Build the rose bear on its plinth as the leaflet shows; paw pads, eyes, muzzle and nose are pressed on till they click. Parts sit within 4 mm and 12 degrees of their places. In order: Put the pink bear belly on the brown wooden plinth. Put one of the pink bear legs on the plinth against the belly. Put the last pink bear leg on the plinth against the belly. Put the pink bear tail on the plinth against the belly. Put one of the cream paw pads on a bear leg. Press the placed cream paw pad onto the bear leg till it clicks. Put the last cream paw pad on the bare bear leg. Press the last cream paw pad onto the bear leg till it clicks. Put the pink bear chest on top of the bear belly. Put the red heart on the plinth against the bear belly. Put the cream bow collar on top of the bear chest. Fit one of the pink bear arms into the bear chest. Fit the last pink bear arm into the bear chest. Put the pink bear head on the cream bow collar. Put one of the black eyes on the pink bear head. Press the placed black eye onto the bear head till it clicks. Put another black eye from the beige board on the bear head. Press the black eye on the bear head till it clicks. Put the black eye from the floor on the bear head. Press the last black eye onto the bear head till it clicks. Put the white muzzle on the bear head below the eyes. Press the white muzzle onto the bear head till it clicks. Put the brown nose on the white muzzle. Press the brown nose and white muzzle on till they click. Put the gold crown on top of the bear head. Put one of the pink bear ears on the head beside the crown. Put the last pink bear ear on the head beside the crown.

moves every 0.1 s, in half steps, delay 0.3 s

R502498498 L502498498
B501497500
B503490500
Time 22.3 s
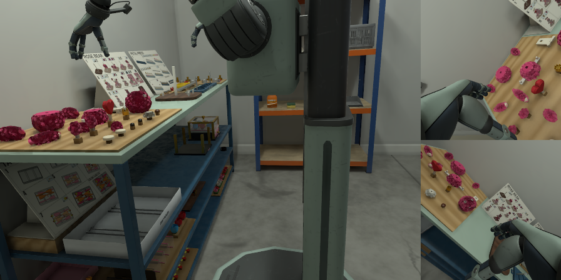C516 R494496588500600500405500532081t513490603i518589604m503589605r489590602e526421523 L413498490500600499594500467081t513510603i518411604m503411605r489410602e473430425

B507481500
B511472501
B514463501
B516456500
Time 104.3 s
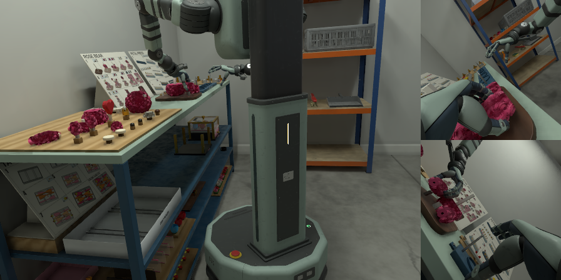C516 R505542707423562513437423497081t513490603i518589604m503589605r489590602e573515647 L469545658533593519481526405045t512491605i518434605m504434605r490435602e439450591

L502500500500502498500
L504502499
L504502499
hold
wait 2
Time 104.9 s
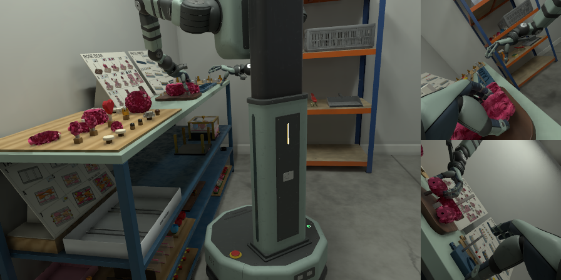C516 R505542707423562513437423497081t513490603i518589604m503589605r489590602e573515647 L469545658534592518480526405045t512491605i518434605m504434605r490435602e439451591

L500500498
L500502498500498502500
L502502498
L502502498
L502504498
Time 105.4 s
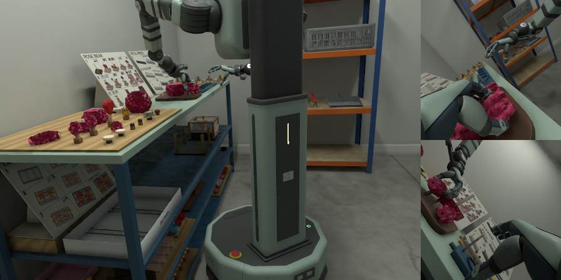C516 R505542707423562513437423497081t513490603i518589604m503589605r489590602e573515647 L469546658534592518481526405045t512491605i518434605m504434605r490435602e439451591

L500504498
hold
hold
hold
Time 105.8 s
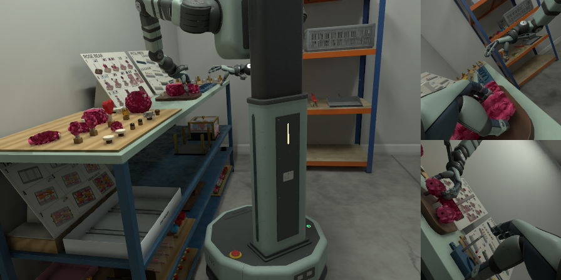C516 R505542707423562513437423497081t513490603i518589604m503589605r489590602e573515647 L469547658533593519481526405045t512491605i518434605m504434605r490435602e440452591

L502502498
L502506498
L502508498
L502508498
L502508498
L503508497
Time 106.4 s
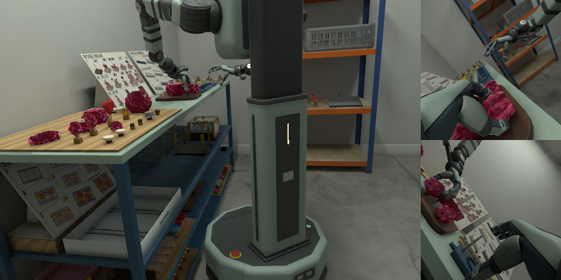C516 R505542707423562513437423497081t513490603i518589604m503589605r489590602e573515647 L469548658533593519481526405045t512491605i518434605m504434605r490435602e440453592

L503508497t502481497
L502508498
L502506498
hold
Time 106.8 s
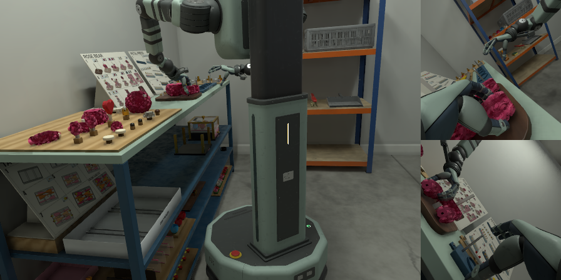C516 R505542707423562513437423497081t513490603i518589604m503589605r489590602e573515647 L469550658533593519481526405045t512491605i518434605m504434605r490435602e439454592

L504500499
hold
hold
Lt501486498i500508499m500504499
Lt500495500i500503500m500501500r500501500
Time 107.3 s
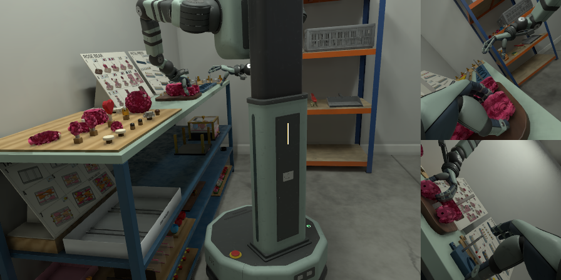C516 R505542707423562513437423497081t513490603i518589604m503589605r489590602e573515647 L469551658533593519481526405045t513491604i518434605m504434605r489435602e439456593

Lt500501500i500499500m500499500r500499500
hold
L502500498i500499500m500499500r500498500
Lt501500500i500499500m500499500
Lt500503500i500497500m500497500r500497500
L500498498t500504500i500495500m500495500r500494500
Lt500503500r500493500
Lt501500500r500495500
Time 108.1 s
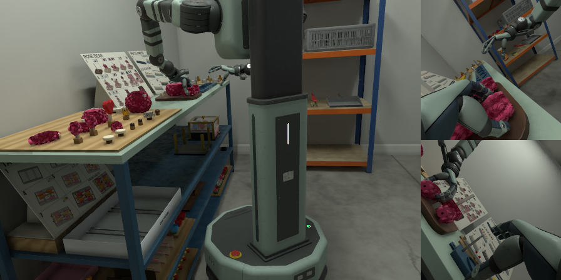C516 R505542707423562513437423497081t513490603i518589604m503589605r489590602e573515647 L470551658533593519481526405049t512493604i518432605m503432605r489434602e440456593

Lt500499500
Lr500496500
Lt500499500
Lr500496500
hold
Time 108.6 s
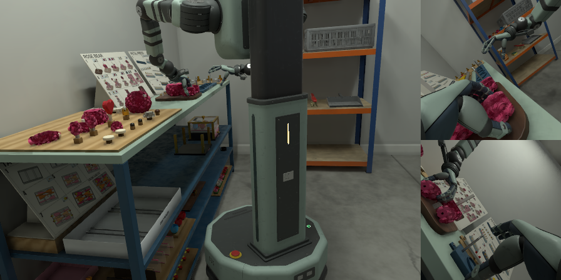C516 R505542707423562513437423497081t513490603i518589604m503589605r489590602e573515647 L469551658533593519481526405055t513495604i518427605m503427605r490428602e439456593

Lr500495500
Re512490510
Re520480516
Re520476518 Lr499495500
Re519472520 Lr499495500
Re515466523 Lr499494500
Re513462522
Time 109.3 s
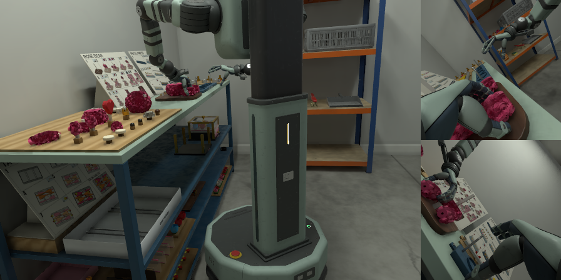C516 R505542707423562513437423497081t513490603i518589604m503589605r489590602e575513648 L469551658533593519481526405055t513495604i518427605m503427605r490428602e439456593

Re513464520
R501496496e514470515
Re515478511
Re516484507 Lr499494500
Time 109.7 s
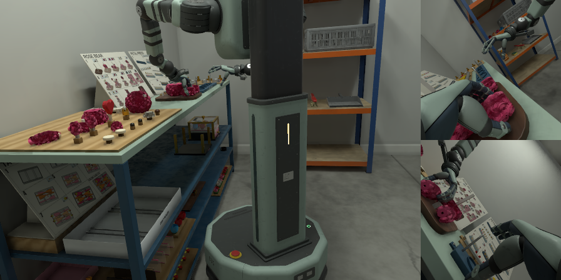C516 R505542707423562513437422497081t513490603i518589604m503589605r489590602e578506653 L469551658533593519481526405055t513495604i518427605m503427605r490427602e439456593

Re517488504 Lr499493500
R501496496 L502494500
R501494496502500500500 L500486500
R501492494504500499500 L502476500r500494500
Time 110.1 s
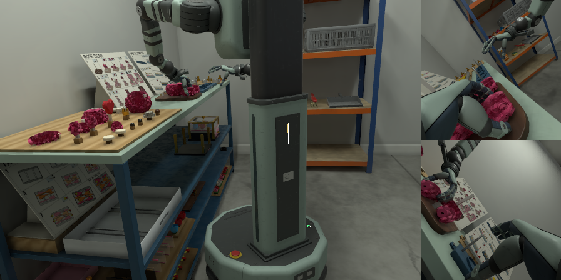C516 R505542707423562513437422497081t513490603i518589604m503589605r489590602e582500656 L469551658533593519481526405055t513495604i518427605m503427605r490427602e439456593

R503490493504500499500 L503466497r501502500
R503486493504498499500 L501450496r501505500
R503484493506498499500 L498436492
R503480493508498498500 L490432484500492500500r500503500
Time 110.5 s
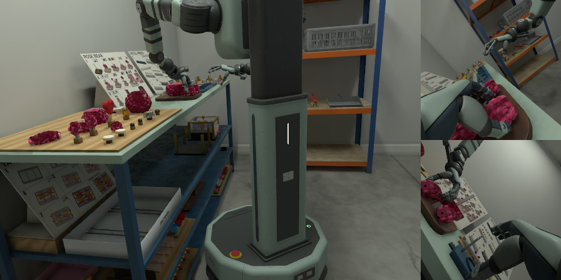C516 R505541707423562514437423495081t513490603i518589604m503589605r489590602e584497657 L470548658533593519481526405055t513495604i518427605m503427605r489421602e440453592

R503482493506498499500 L483436471500484500500
R503482493506500499500 L476446458498478498500
R503482493508500498500 L470460447496474499500
R503484493508498498500 L469466443496470499500
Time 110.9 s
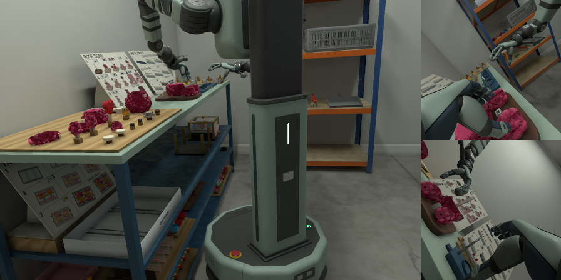C516 R506538706423562516436424491081t513490603i518589604m503589605r489590602e585493658 L468534656532593520485526405055t513495604i518427605m503427605r490426602e440442587

R501484494506498499500 L469468441496468501500
R503482493506498499500 L464472440498468500500
R503482493506498499500 L460476441498468498500
R503482493508498498500 L457478444498466498500
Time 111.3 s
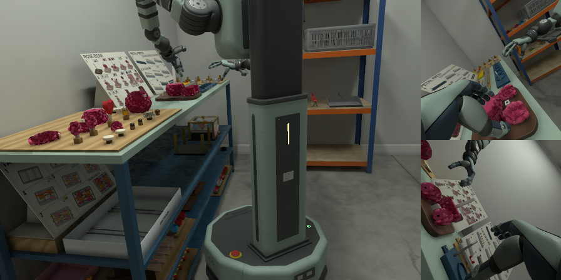C516 R506535706424562519435425487081t513490603i518589604m503589605r489590602e586487660 L462525645528593524506523403055t513495604i518427605m503427605r490426602e439430575

R501484494508498498500e509486502 L454482449498466500500
R501484494506500499500 L453484453498468500500
R503482495506500499500 L452484457498468498500e506480462
R503482495508498498500 L448486458498468498500
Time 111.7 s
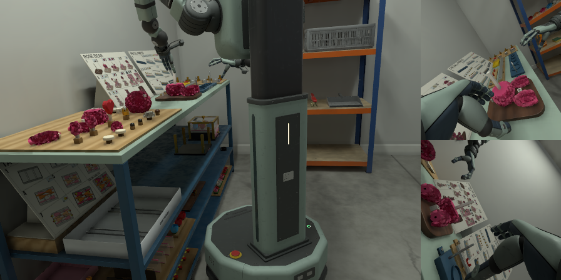C516 R507531705424562521435426482081t513490603i518589604m503589605r489590602e587482660 L453520633522593529531522407055t513495604i518427605m503427605r490426602e439422563

R503484493506498499500 L447490456498468498500
R503484493506498499500 L447490456500468500500
R503484495508498498500 L448490458500468500500
R503484495508498498500 L448490458500466498500
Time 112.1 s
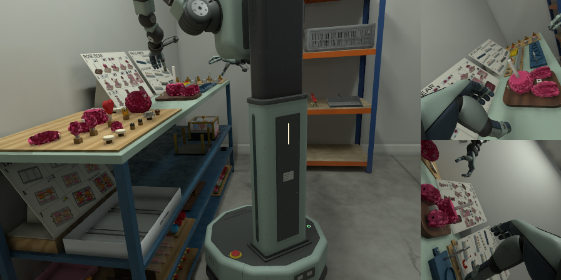C516 R507528704425562523434428478081t513490603i518589604m503589605r489590602e589478661 L441517623515593532553520418055t513495604i518427605m503427605r490426602e441417553

R503484493506498499500 L448490458498466498500
R503484495506498499500 L448490458498468500500
R501484496506500499500 L448490458500468500500e533480521
R501486494506500499500 L455490465500472500500e542480540
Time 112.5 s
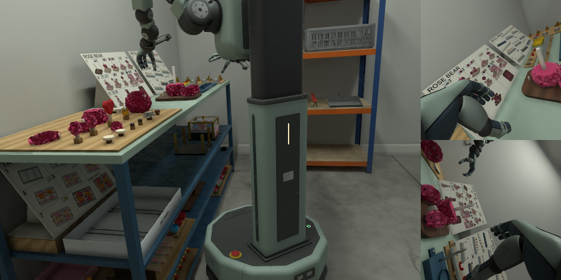C516 R507525704425561525434430473081t513490603i518589604m503589605r489590602e590474661 L429515614508593535572519434055t513495604i518427605m503427605r490426602e444414548

R503490495506498499500 L467492472500478500500e537486545
R503492497 L477496478500484498500e527492537
R502492498502500500500 L482496483498488500500e519496529
L487496488500492500500e515498523
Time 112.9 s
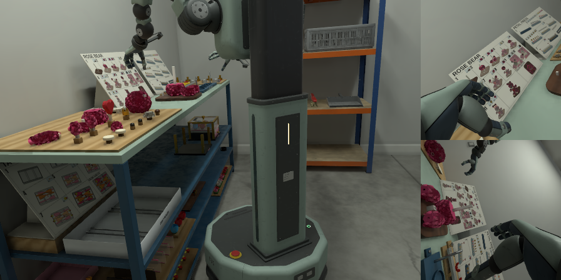C516 R507522703425561528433432469081t513490603i518589604m503589605r489590602e590470661 L418513606500593536586519452055t513495604i518427605m503427605r490426602e451410551

R501496496 L492498490500496500500e513500524
L496500493500498500500
L500498498
hold
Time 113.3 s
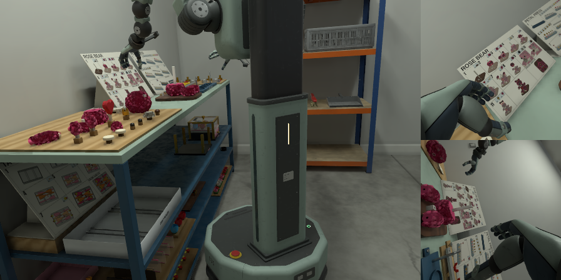C516 R508521703426560528433433468081t513490603i518589604m503589605r489590602e590468661 L415512604498594535589518459055t513495604i518427605m503427605r490426602e456408557

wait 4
R500500500
hold
hold
R502498498
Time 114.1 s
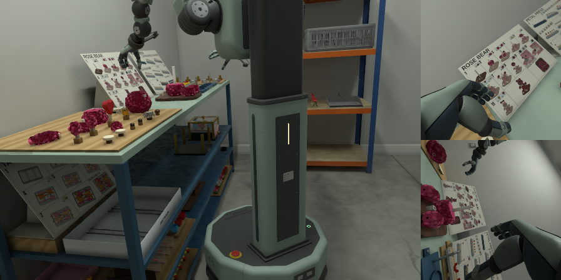C516 R508520703426560528433433468081t513490603i518589604m503589605r489590602e590468661 L414512603497594535590518459055t513495604i518427605m503427605r490426602e457408558

B504496503
B514488509
B525479516
B534472522
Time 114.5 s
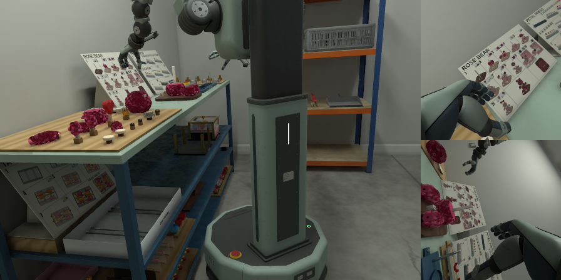C516 R508521703426560528433433468081t513490603i518589604m503589605r489590602e590468661 L414512603497594535590518459055t513495604i518427605m503427605r490426602e457408558

B541466526
B544464529
B544464529
B541467527
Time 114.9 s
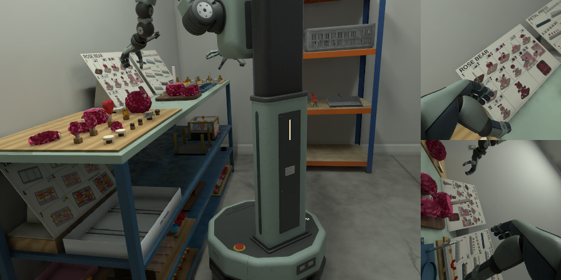C516 R503521716424561524435433465081t513490603i518589604m503589605r489590602e588469675 L415512611495594535592518464055t513495604i518427605m503427605r490426602e460408567

B534472523
B525479517
R500494492502500500500 B514487510
hold
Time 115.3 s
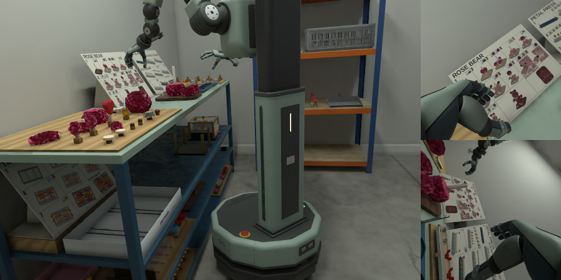C516 R494521737422560517438432459081t513490603i518589604m503589605r489590602e582468703 L415512624492594534594518472055t513495604i518427605m503427605r490426602e464408584

hold
hold
hold
hold
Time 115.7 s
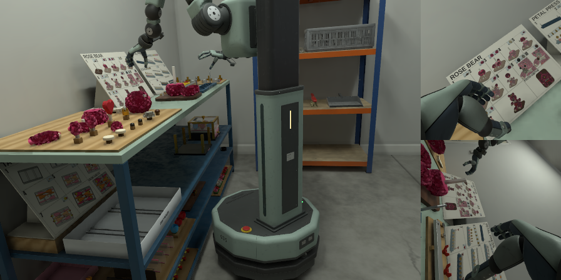C516 R491521742422560515439433457081t513490603i518589604m503589605r489590602e579468714 L416512628491594534595518475055t513495604i518427605m503427605r490426602e465408589

hold
hold
hold
hold
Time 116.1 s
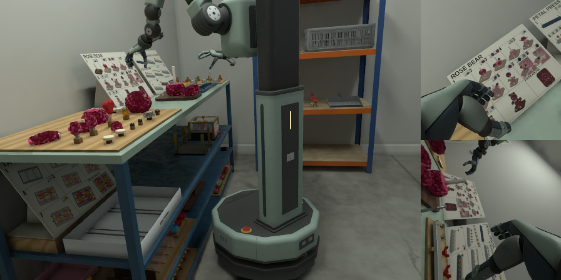C516 R491521742422561516439433457081t513490603i518589604m503589605r489590602e579468713 L415512627492594534595518475055t513495604i518427605m503427605r490426602e465408590

hold
R498500498502500500500 L495500489500496500500
R493500497504498501500 L491502475500492498500e498502509
R490498494504498501500 L486502462501490496500e499504515
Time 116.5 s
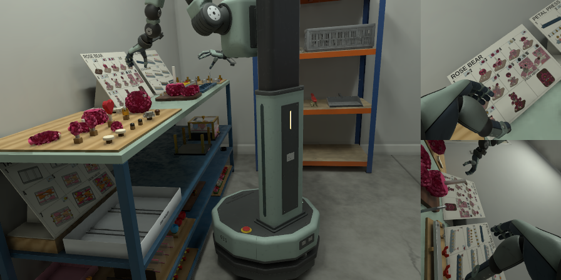C516 R491520741422560516439433457081t513490603i518589604m503589605r489590602e579468713 L415512627491594534595518475055t513495604i518427605m503427605r490426602e465408590

R489498494506498501500 L481502453501486496500e500504518
R482498494508496500500 L476504436499480494500e497508525
R477498491511496502500 L468504421501478494500e489510517
R476500491513496501500 L465502416501476494500e483512508
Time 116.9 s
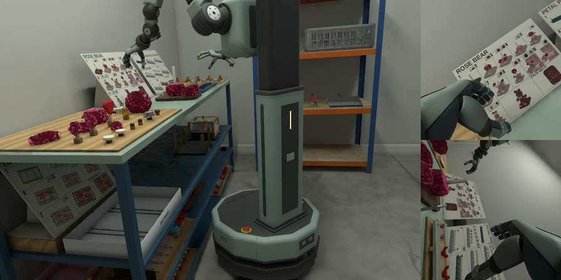C516 R489521741422560516440434455081t513490603i518589604m503589605r489590602e578469713 L413513621491594534597516481055t513495604i518427605m503427605r490426602e465408591

R476498491513496501500 L467502413500474492500e482510504
R475498489513496501500 L464502412500474492500e479510490
R476500491513496501500 L464502412501474494500e479508478
R476500491513496501500 L471500412499474494500e481508480
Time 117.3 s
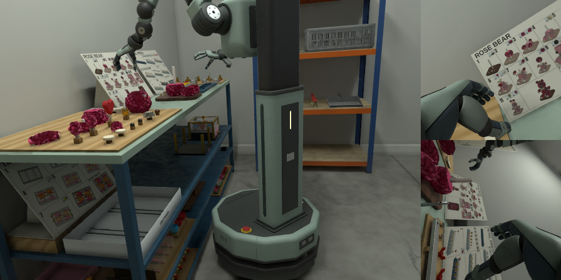C516 R484521740420558519442437447081t513490603i518589604m503589605r489590602e574470713 L406513604490594532599511498055t513495604i518427605m503427605r490426602e463410593

R478498493511496502500 L477502415499474494500e480514500
R478498493511496502500 L486504417499474496500e478516501
R478500495513496501500 L492504418499476496500e481512486
R478500493513496501500 L498506416501476496500
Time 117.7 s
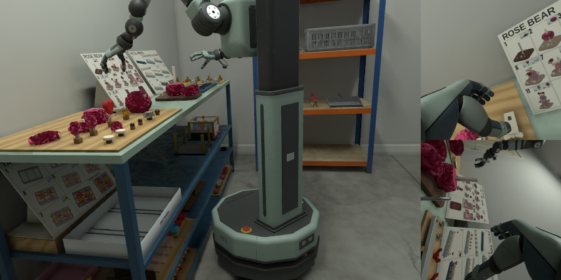C516 R478521738419555522445442440081t513490603i518589604m503589605r489590602e570471712 L398514585489595530598505518055t513495604i518427605m503427605r490426602e459411589

R480500492513496501500 L505508413501476496500
R477500491513494501500 L512510413500478498500e480516482
R478500493511496502500 L516510415500478498500e474522491
R478500493511496502500 L525514417500478498500e477518478
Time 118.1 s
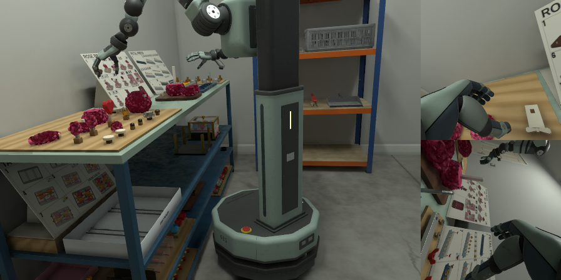C516 R472521737418552524447447433081t513490603i518589604m503589605r489590602e566472711 L397516566487595529593502537055t513495604i518427605m503427605r490426602e454414585

R478500493513496503500 L533516417500478500500
R478500493513496501500 L535516415500478500500e478520466
R478500495513496501500 L535512415500478500500e472528475
R478502495513496501500 L533510417498478500500e479524470
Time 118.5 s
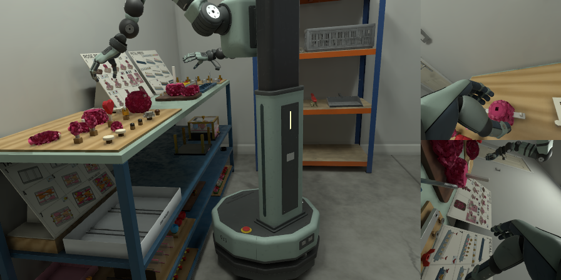C516 R467521736416549525451453427081t513490603i518589604m503589605r489590602e561475709 L401519548484595526585500552055t513495604i518427605m503427605r490426602e450418579

R478502493511496502500 L533510419498480500500e486522462
R477500491509496502500 L535512419500480500500e477534468
R477502491509496502500 L537514416500478500500e476538464
R476506491508498500500 L536514414500478502500e482536457
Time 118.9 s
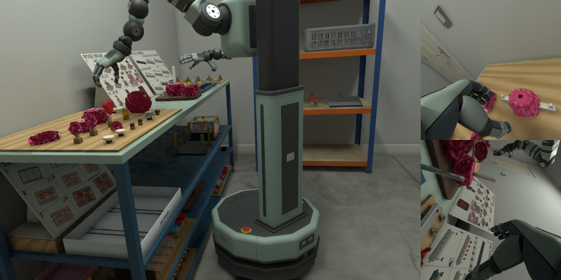C516 R461522735415545527454460421081t513490603i518589604m503589605r489590602e557478707 L407522529480595523576500566055t513495604i518427605m503427605r490426602e445422571

R475510489 L537518418500480502500e479546460
R475514489502500502500 L532528430500482500500e478550464
R477516491 L523538446500486500500
R481514490 L515544468498492500500
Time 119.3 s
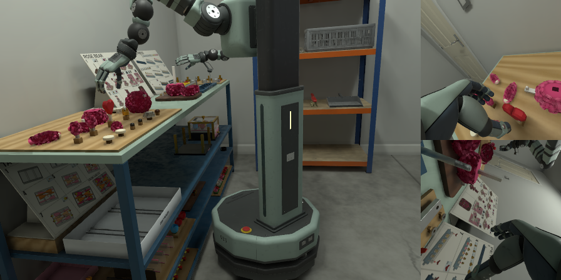C516 R455523733414543528456464418081t513490603i518589604m503589605r489590602e553483705 L415525510476595520564500577055t513495604i518427605m503427605r490426602e441430561

R486510491 L509544486498496500500
R492506493 L505536497
R497504497 L502528500
R497502497 L502518500
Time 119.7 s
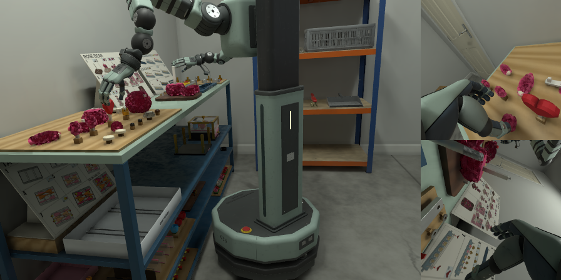C516 R449526731414542528456465417081t513490603i518589604m503589605r489590602e548492700 L419534500475595517557501582055t513495604i518427605m503427605r490426602e438440553

R499500496 L502512500
hold
R503498497
hold
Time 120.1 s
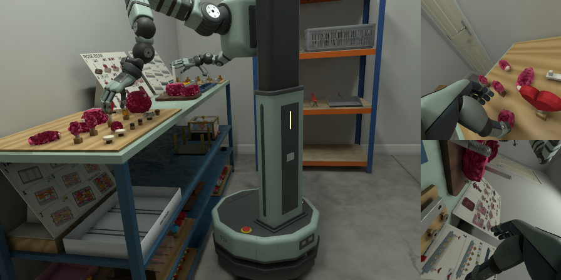C516 R448528730414542528456465417081t513490603i518589604m503589605r489590602e547496698 L419540500475595517557501582055t513495604i518427605m503427605r490426602e437444550

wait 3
L504500501
R506496499
hold
hold
R503498497
